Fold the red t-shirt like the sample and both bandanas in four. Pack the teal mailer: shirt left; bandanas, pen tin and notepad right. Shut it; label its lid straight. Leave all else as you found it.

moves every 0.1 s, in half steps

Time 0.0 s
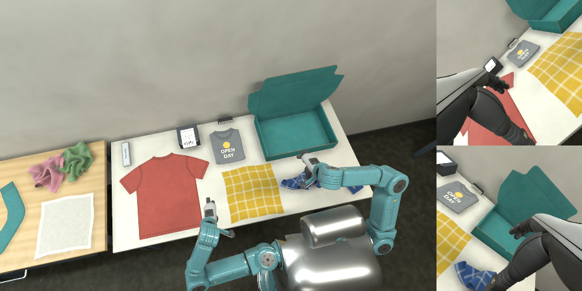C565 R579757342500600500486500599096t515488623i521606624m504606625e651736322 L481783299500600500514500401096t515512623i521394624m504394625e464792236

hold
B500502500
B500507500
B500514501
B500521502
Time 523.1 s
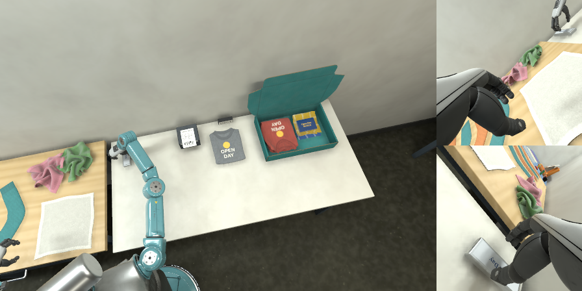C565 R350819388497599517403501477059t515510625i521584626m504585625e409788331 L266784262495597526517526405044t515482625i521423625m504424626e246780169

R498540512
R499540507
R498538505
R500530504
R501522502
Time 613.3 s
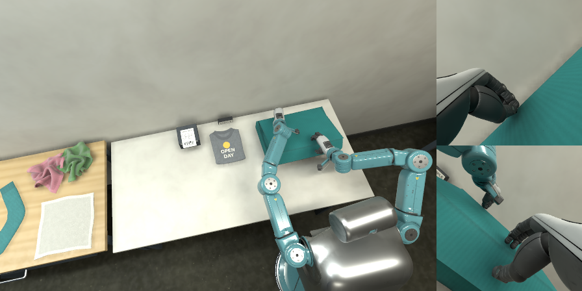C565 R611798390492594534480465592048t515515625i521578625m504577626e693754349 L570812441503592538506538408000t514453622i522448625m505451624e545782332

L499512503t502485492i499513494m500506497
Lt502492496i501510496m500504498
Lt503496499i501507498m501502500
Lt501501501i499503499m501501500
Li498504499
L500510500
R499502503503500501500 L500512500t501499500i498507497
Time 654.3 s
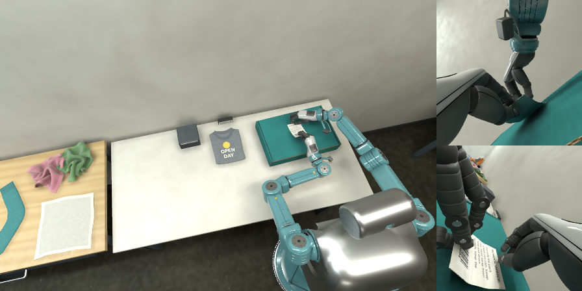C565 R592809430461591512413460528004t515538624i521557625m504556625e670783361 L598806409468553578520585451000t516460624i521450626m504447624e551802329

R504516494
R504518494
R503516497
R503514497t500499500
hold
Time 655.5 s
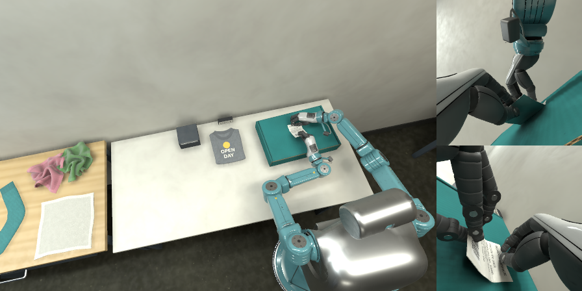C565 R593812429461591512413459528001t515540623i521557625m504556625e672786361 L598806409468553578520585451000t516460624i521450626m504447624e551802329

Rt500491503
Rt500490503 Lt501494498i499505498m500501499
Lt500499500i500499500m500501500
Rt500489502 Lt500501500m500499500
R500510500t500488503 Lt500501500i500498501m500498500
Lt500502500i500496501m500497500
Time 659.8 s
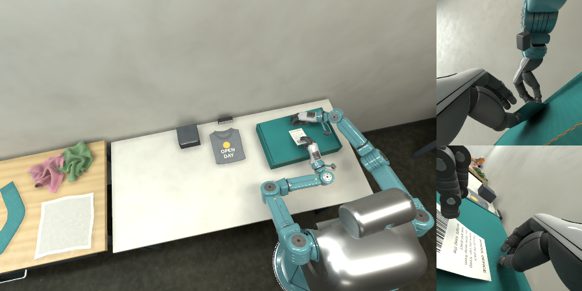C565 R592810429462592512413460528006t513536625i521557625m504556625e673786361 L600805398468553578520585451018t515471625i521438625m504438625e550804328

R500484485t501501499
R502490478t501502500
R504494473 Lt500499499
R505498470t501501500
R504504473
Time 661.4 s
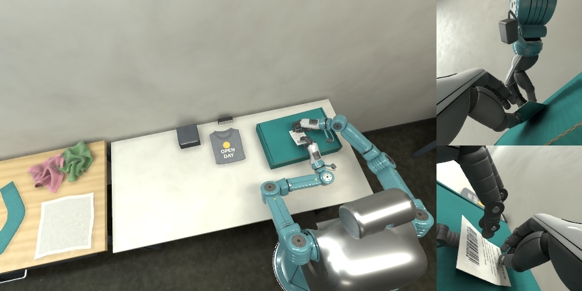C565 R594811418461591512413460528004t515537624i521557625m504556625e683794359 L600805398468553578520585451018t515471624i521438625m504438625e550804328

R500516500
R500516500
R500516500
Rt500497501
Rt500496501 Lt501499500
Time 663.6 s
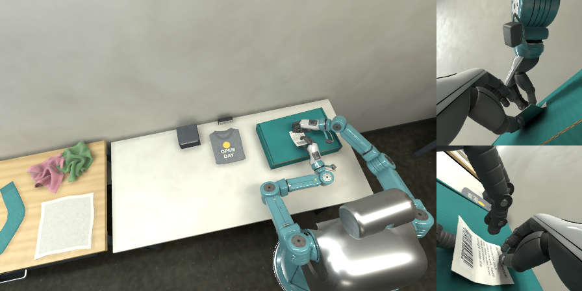C565 R593812418461591512413459527003t515539624i521557625m504556625e683794359 L600805397469555578520583449030t515477625i521432625m504432625e549804328

Rt500488503
hold
L498500501498500501500
Rt500487502 L500500500497502499500
R502514499 L500502500497502499500
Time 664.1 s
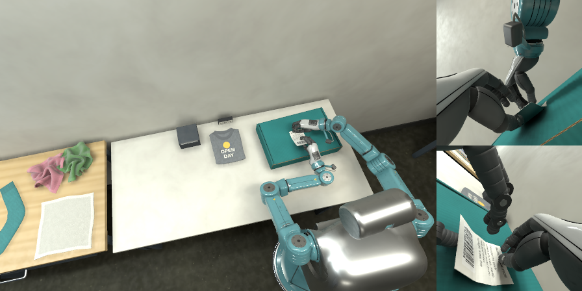C565 R593811418461591512413459527003t515538624i521557625m504556625e683794359 L600805397470556577520583448028t515475625i521432625m504432625e549804328

L501504497496502500500
Rt500487503 L500504496495502498500
Rt500487503 L501502493495502498500
Rt500486503 L501502493495502498500
L501502493495504498500
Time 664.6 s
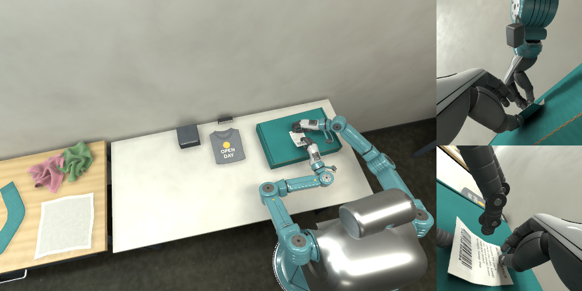C565 R593811418461591512413459527003t515538624i521557625m504556625e683794359 L600806396472560575520580444028t515475625i521432625m504432625e548804327

L501500493493506499500
R502514499 L501500493493506499500
L501500493495506498500
L501500493495506498500
L501500493496506500500
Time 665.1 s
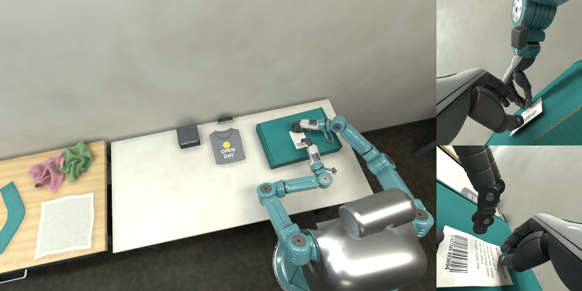C565 R593811418461591512413459527003t515538624i521557625m504556625e683794359 L601806393477564573519577439028t515475625i521432625m504432625e545804326

L501498493496506500500
L501498493495506498500
Rt501486503 L500498494495506498500
L500500494
L500500496497504499500
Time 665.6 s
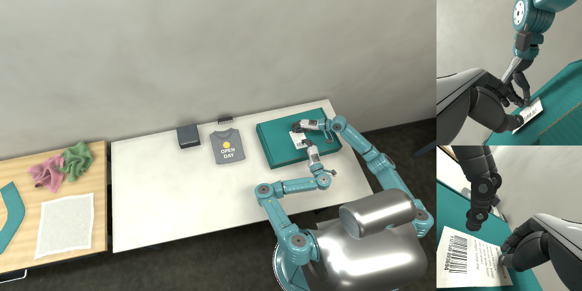C565 R593811418461591513413459527004t515538624i521557625m504556625e683794359 L601806391482567572516574435028t515475625i521432625m504432625e543804326

L501500497
hold
hold
R502514499 L500500500
R504506499 L497498499498502501500
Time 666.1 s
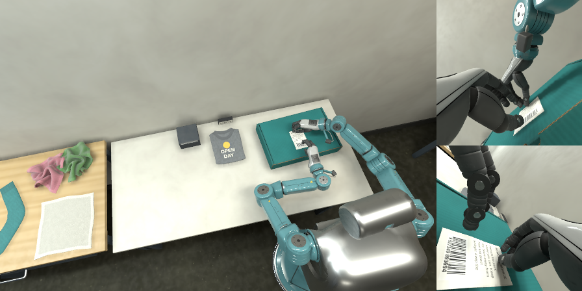C565 R593811418461591513413459527004t515538624i521557625m504556625e683794359 L601806391483568572516574434028t515475625i521432625m504432625e542804326

R503498497 L492496497
R504492494 L487496494497504499500e480490497
R504490490t500492501 L485496491497504499500
R507492480t500497500 L483494490496506500500
R508494471t500506499 L481494490496506500500
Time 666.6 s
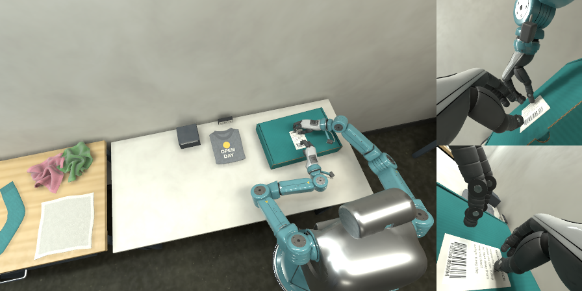C565 R594809415461591512413460528016t516525627i521557625m504556625e686794359 L598804389486570570513572432028t515475625i521432625m504432625e537803324

R508498467t499510498 L479496491496506500500
R507502469t499510498 L479500491
R506508478 L478502494496504500500
R504512488t500504499 L476502495496506500500
R502514495 L476500495496506500500
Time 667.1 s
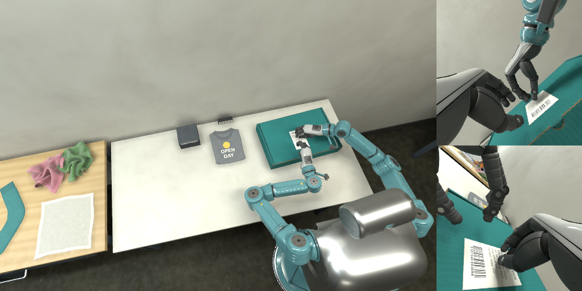C565 R596810409461591512413460528005t515536625i521557625m504556625e691797357 L593804387489572568510569429028t515475625i521432625m504432625e530802321

R501516497 L476500495497506499500
R500512500 L476502495497506499500
R500510500 L474502495496504500500e468486485
L477502496496504500500
Rt500498501 L477502496496506500500
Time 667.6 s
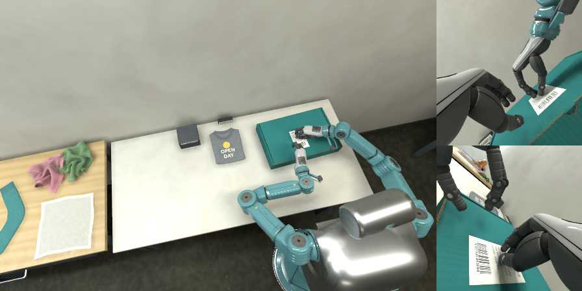C565 R596812408461591512413459528002t515540624i521557625m504556625e691798357 L586804385493574566507567426028t515475625i521432625m504432625e521799316

Rt500497501 L479502496496506500500
Rt500496501 L480502497497504499500
Rt500496501 L480504497497504499500
R498506501t500495501 L481506497497504499500
R498500501 L486510497
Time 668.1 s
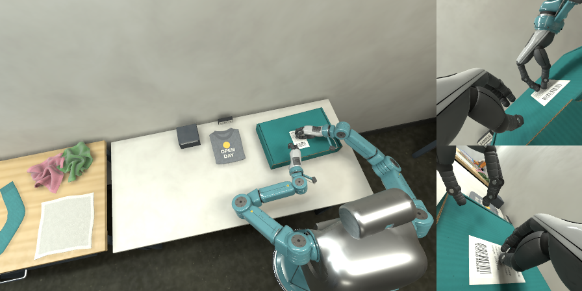C565 R596812408461591512413459528002t515539624i521557625m504556625e691798357 L581805384496576564504565424028t515475625i521432625m504432625e515798311

R500492500 L488514498
R500486496t500495501 L491514499
R503482490t500498501 L493512499
R505488481t500501500 L496510500
R508494471t500503499 L500506500
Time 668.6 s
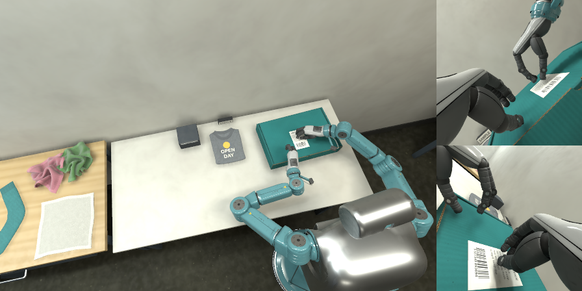C565 R597809406461591512413460528007t515535625i521557625m504556625e693798357 L579808383497576564504564424028t515475625i521432625m504432625e513799308

R508500467t500503499 L500504500
R509502468 L500504500
R506508478 L500506500
R504514488
R502514495 L500504500
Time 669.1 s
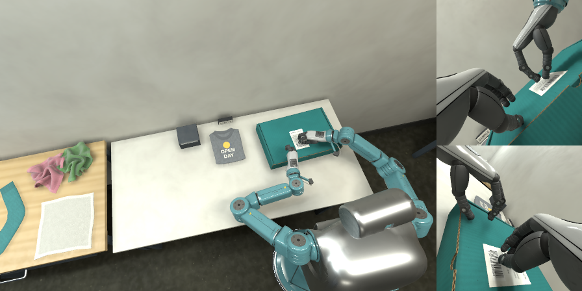C565 R599810399461591512413460528004t515537624i521557625m504556625e697800355 L579809383497576564504564424028t515475625i521432625m504432625e513799308

R499514498 L500504500
R500512500
R500508500
R500506500
R498506501t500498501
hold
Rt500497501
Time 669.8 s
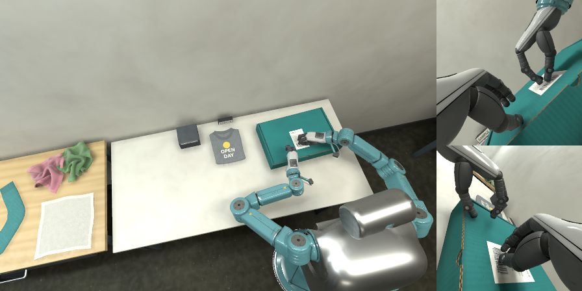C565 R599812399461591512413459527002t515539624i521557625m504556625e697801355 L579810383497576564504564424027t515474624i521432625m504432625e513799308

Rt500497501 Lt500501500
Rt500496501
Lt500502500
hold
Rt500495501
hold
Rt500495502
L500502500
L500504500
Rt499494501 L500506500t499502500
Rt499494501
L499506503t500504501
L499506503
hold
Rt500494502 L499508503498500501500t500505501
Rt500493502
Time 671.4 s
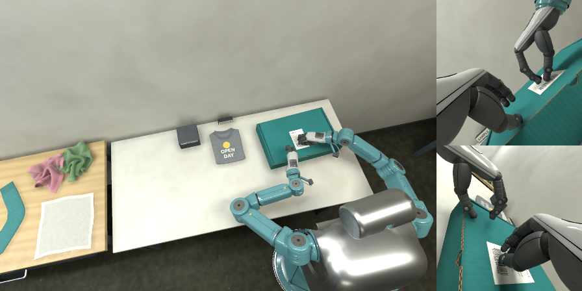C565 R599812399461591512413459527003t515538624i521557625m504556625e697801355 L579810383497577564504564423026t515473624i521432625m504432625e513800307

Lt500506501
Lt500507501
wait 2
R498508501 Lt500508502
R495510498t500492501
R492510497 Lt500509502
R489510494t501493501
R488510492
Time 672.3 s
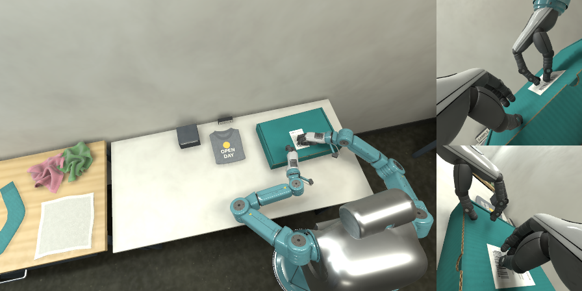C565 R597811398461591513413459527006t513535624i521557625m504556625e697801355 L579810383497577564504564424026t515473624i521432625m504432625e513800307

R486512493t503495501 Lt501509501
R486512493t504496501 L499508503t501510501
R486510493
R489510494500500500500
R491510495t504497501
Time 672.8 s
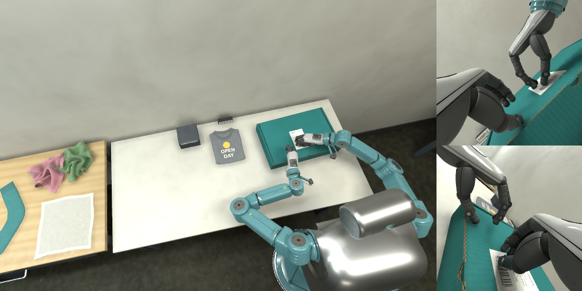C565 R595811397461591513413459527006t514535624i521557625m504556625e695802355 L579810383497577564504564424027t515474624i521432625m504432625e513800308

Lt500510501
Rt505498501
hold
Rt506499501 Lt501510501
R495510498
R493510503t507500501
R490508508 L500508500t501511501
R489510515t506502501
R487510522
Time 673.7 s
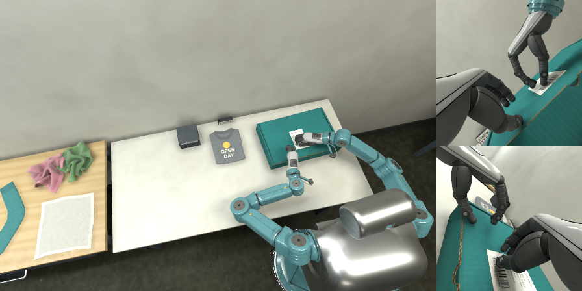C565 R595811398461591513413459527010t518532626i521557625m504556625e694801355 L579810383496576564504564424028t515475624i521432625m504432625e513800308

R485512528499500503500t502506499
R488506529t499502499
R490504530t497500500
R491504532500500500500t496499500
R490506530t495498500
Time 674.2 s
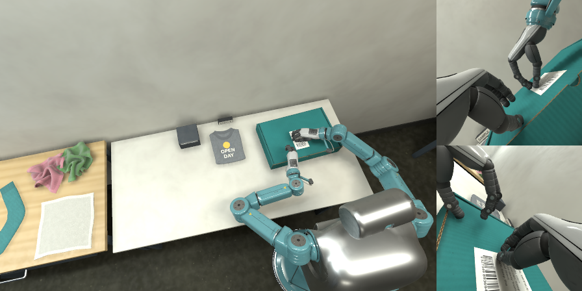C565 R591812406460591512413459527001t520540624i521557625m504556625e688799357 L579810383497577564504564424028t516475624i521432625m504432625e513800308

R490508530t495497500 Lt500510501
R490508530t495496500 Lt499510502
R491508532t495495501
R491508532t495494501
R494508533t495493502
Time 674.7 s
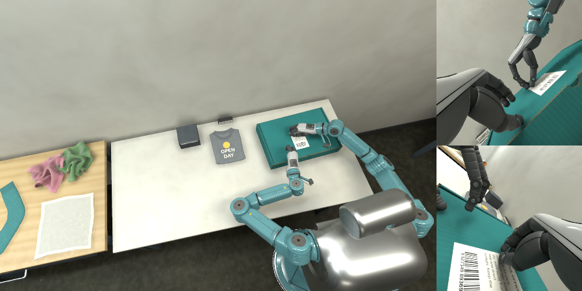C565 R589812413460591512413459527000t516541623i521557625m504556625e682796358 L579810383497576564504564424028t515475625i521432625m504432625e513800308

R496508532t496492502
R499510530t496492502
R509510527t496491502
R518510523 L499508503
R525510520t496490502 Lt499511500
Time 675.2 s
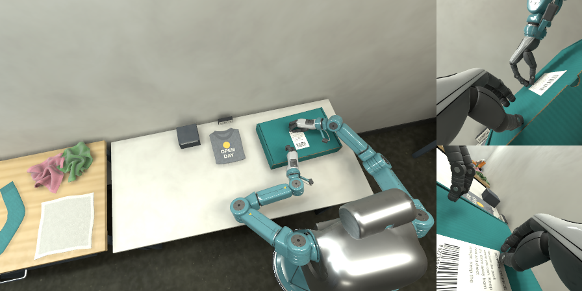C565 R590812419460591512413458527001t516540623i521557625m504556625e678794359 L579810383497576564504564424028t515475625i521432625m504432625e513800308

R530510516
R533510513t496489502
R533510508t496488503
R534510504t497488503
R532512500
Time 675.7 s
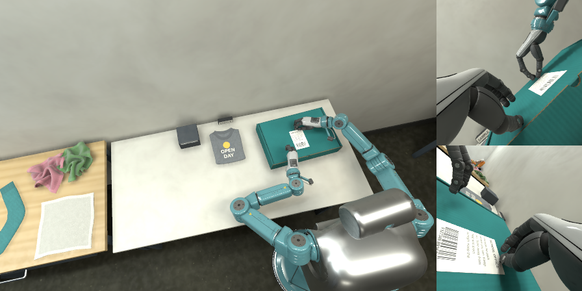C565 R597812422460591512413458527002t513539624i521557625m504556625e683794359 L579810383497576564504564424029t515476624i521432625m504432625e513800308

R527512491t498488502 Lt499509501
R522512485
R515510479t500486503
R511510474t501487503
R510510470t502487503 Lt499509502
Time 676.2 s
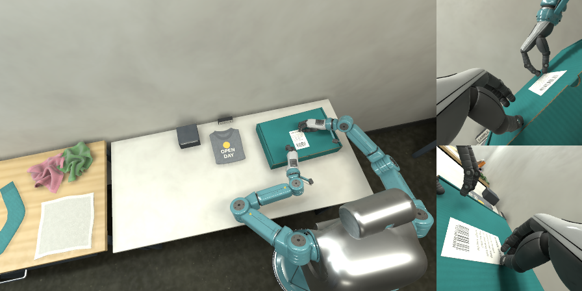C565 R602811417460591513413458527004t511537624i521557625m504556625e690797358 L579810383497576564504564424029t515475624i521432625m504432625e513800308

R509512468t503489502
R506512467t504489502 Lt499508502
R506510467t505490502
R509510468t505491502
R509510468t506492502
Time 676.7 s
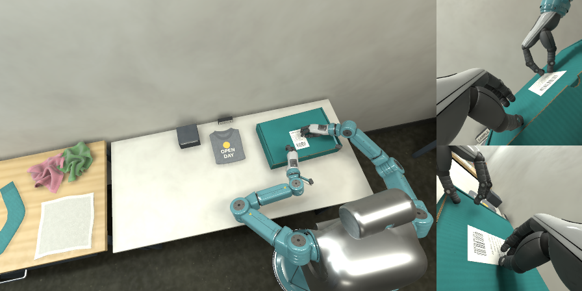C565 R604811409460591513413458527006t513535625i521557625m504556625e696800355 L579810383497577564504564424028t515475625i521432625m504432625e513800308

R509510468t505493502
R509510468 Lt499509500
R508510471t503494501
R506508472t502495501
R500508472
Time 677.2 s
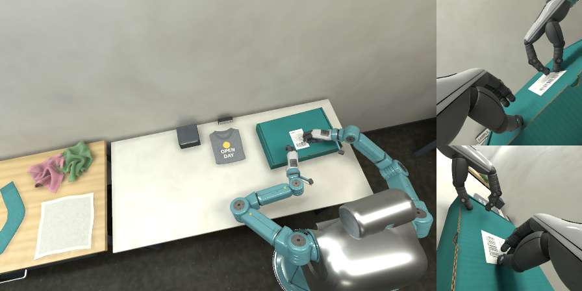C565 R606811402460591512413458527006t517535625i521557625m504556625e701802353 L579810383497577564504564423028t515475624i521432625m504432625e513800308

R491508473
R484508481t501496501
R477508486
R477508492t500497501
R481508495t500498501 Lt500508501
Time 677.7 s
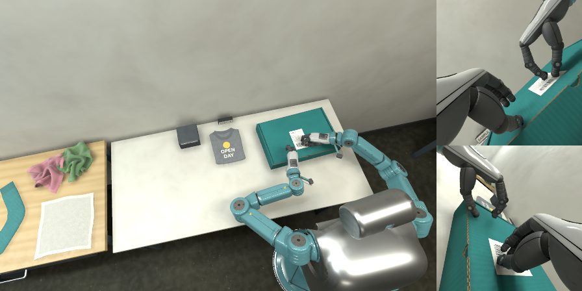C565 R602811397460591512413459527007t516535625i521557625m504556625e700803353 L579810383497577564504564424028t515475624i521432625m504432625e513800308

Rt500499501
Lt500507501
Rt500499500
Rt500499500
R498506501t500497500i500502500m500503500 L498506501t500511501i500496500m500496500
R498498501t499490500i500508500m500508500 L498496501t500518500i500490500m500490500
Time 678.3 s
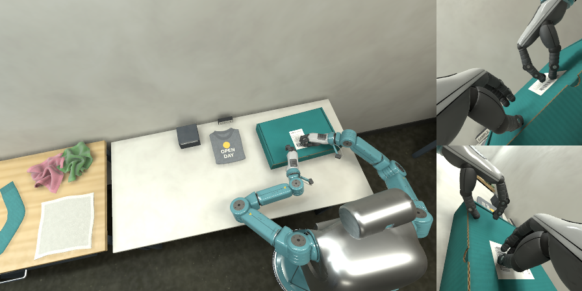C565 R601811397461591512413459527007t516536625i521557625m504558625e699803353 L579810383497577564504564423031t515476624i521430625m504430625e513800308

R498486501t499482500i500513500m500513500 L498484501t500526500i500485500m500485500
R500470500t499475499i500517500m500514500 L498468501t499532498i500483500m500483500
R502460499t500479499i500518500m500515500 L496458501t500534496i500482500m500482500
R508458499500504500500t500484499i500519500m500517500 L492456501497498499500t500531492i500483500m500482500
R513460501502506499500t500487500i500518500m500519500 L489458500t500517495i500486500m500482500e494470511
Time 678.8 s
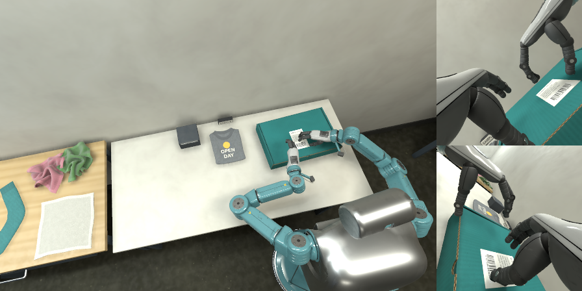C565 R602803397461591513414459529059t515508624i521583625m504580625e699800355 L578800383497578563504563422096t515520620i521404626m504404626e513796310

R524462501500508500500t500486500i500518500m500521500 L484462498496496500500t500500501i500491500m500487500e490470506
R533464502500508500500t501488501i500516500m500520500 L479466496496496500500t500491504i500493499
R544466502500508500500t500486499i500512500m500517500 L474468493496496500500t500491504
R548468502500508500500 L469470493496496500500
R555470502499508498500i500504499 L467470492496498500500
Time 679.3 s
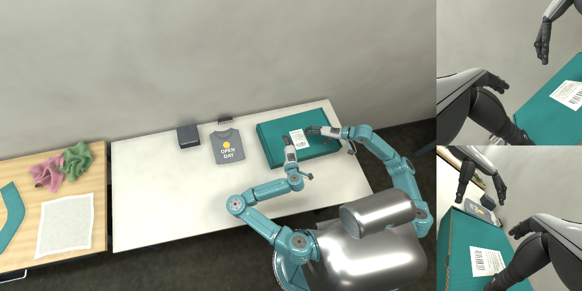C565 R613793398462591516416459535096t515489623i521603625m504606625e706796355 L571792382495580560507560420096t515513623i521395624m504394626e509789309

R557472503499506498500 L464472491494498500500
R559472502500506500500 L465474493496496500500
R557472503500508500500 L467474492496496500500
R555474502498508501500 L468476491496496500500
R553474502498508501500 L468476491496496500500e482474481
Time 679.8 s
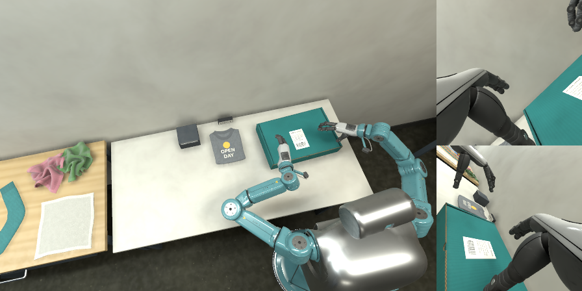C565 R628786398463591518419459541096t515488623i521605624m504607625e717792352 L562785379493583556510556418096t515513623i521394624m504394626e504783305

R550476501499510498500 L468478491496498500500
R550476501499510498500 L471476492496498500500
R549476499500510500500 L471478492496498500500
R549478499500512500500 L471478492496496500500
R549478499500512500500 L472478490
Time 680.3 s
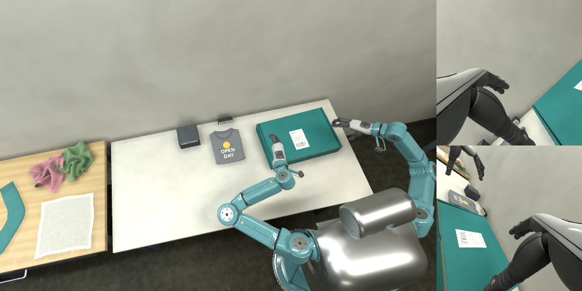C565 R641779399466591522423459549096t515488623i521605624m504607625e726788348 L554779377493585553512553416096t515513623i521394624m504394626e500778299

R549478499500510500500 L472480490496498500500
R550480497500510500500 L470480490496498500500
R550480497499512498500 L470480490496496500500
R550480497499512498500 L470482490
R552480496500510500500 L472484490496498500500
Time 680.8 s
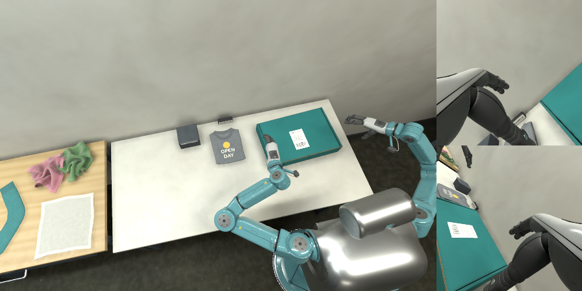C565 R655774398468591525428459557096t515488623i521605624m504607625e734784342 L546774374492586550514550415096t515513623i521394624m504394626e497774294

R552482496500510500500 L471482488496498500500
R552482496500512500500 L471482488496498500500
R550486497500512500500 L470486490497496499500
R548486496500510500500 L472488490497496499500
R539488495498508501500 L479490491
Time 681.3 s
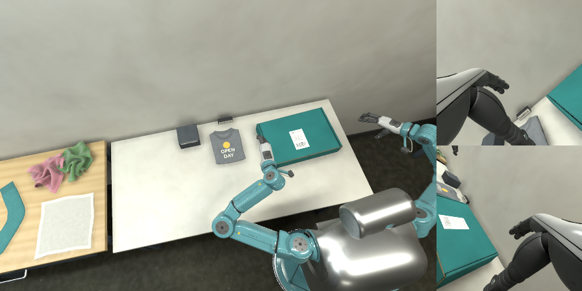C565 R669770397471591529434459563096t515488623i521605624m504607625e743780334 L539770371491588547517547414096t515513623i521394624m504394626e494771288

R529492497 L486492493
R515498500499502498500 L492496497498500501500
R504500500
R500500500
hold
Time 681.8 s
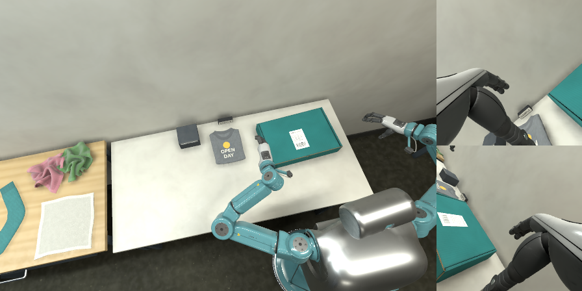C565 R671769397471592528435460565096t515488623i521605624m504607625e745779332 L538769370491588546516547413096t515513623i521394624m504394626e494770286

hold
hold
hold
hold
hold
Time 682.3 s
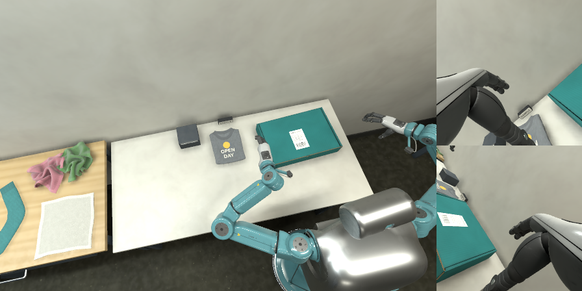C565 R671769397472592528435460565096t515488623i521605624m504607625e744779332 L538769370491588546516547413096t515513623i521394624m504394626e494770287

hold
hold
hold
hold
hold
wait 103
done
